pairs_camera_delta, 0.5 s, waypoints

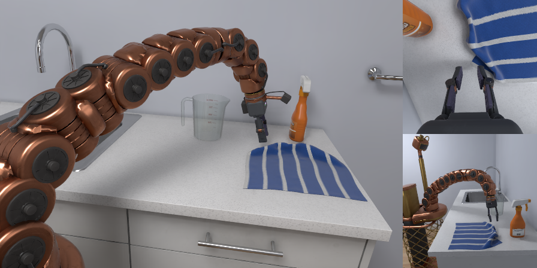R 206 3 978, 26 87 41, -29 48 -83, 32. Camera 1313, 4 -93 -37

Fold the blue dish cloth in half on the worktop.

position x=+1 y=+21 z=+2 rotation rx=-2.1 ry=-0.4 rz=+0.6
